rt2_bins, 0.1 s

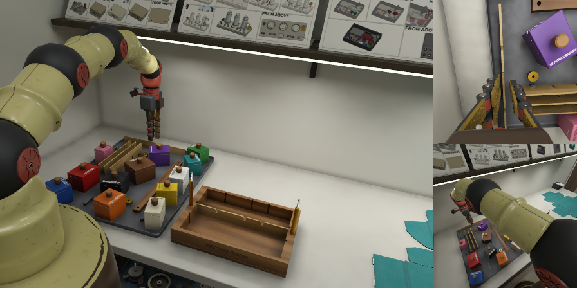R 686 512 931, 0 0 -100, -90 -43 0, 18. Base. Camera -55 -549 1545, 65 61 -45, 71 -70 6

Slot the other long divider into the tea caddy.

0 129 127 126 128 128 128 220 128 128 128
